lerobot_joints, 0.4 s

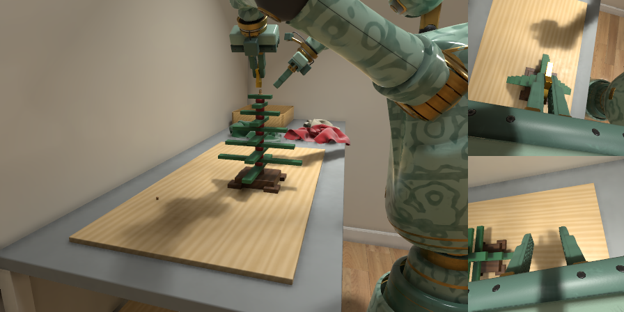R joints 142 51 -111 124 -120 72 41, 545 -172 274, 64 20 -74, 29 -96 0, 40. L joints 141 47 -105 106 -70 75 -44, 489 105 319, 12 -56 -82, -98 -20 -1, 8. Torso joints 227. Base. Camera 105 927 341, 47 -84 -26, -87 -49 0
{"right_j1.pos": 142.5, "right_j2.pos": 51.4, "right_j3.pos": -110.9, "right_j4.pos": 123.7, "right_j5.pos": -120.0, "right_j6.pos": 72.1, "right_j7.pos": 40.5, "right_grip.pos": 36, "left_j1.pos": 141.4, "left_j2.pos": 46.6, "left_j3.pos": -104.6, "left_j4.pos": 106.4, "left_j5.pos": -70.1, "left_j6.pos": 74.8, "left_j7.pos": -44.1, "left_grip.pos": 7, "t1.pos": 227.2, "forward.pos": 0.0, "left.pos": 0.0, "turn_left.pos": 0.0}

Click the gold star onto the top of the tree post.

{"right_j1.pos": 142.5, "right_j2.pos": 51.4, "right_j3.pos": -110.9, "right_j4.pos": 123.7, "right_j5.pos": -120.0, "right_j6.pos": 72.1, "right_j7.pos": 40.5, "right_grip.pos": 36, "left_j1.pos": 140.8, "left_j2.pos": 46.6, "left_j3.pos": -104.7, "left_j4.pos": 107.9, "left_j5.pos": -70.5, "left_j6.pos": 73.2, "left_j7.pos": -42.4, "left_grip.pos": 0, "t1.pos": 227.2, "forward.pos": 0.0, "left.pos": 0.1, "turn_left.pos": 0.0}
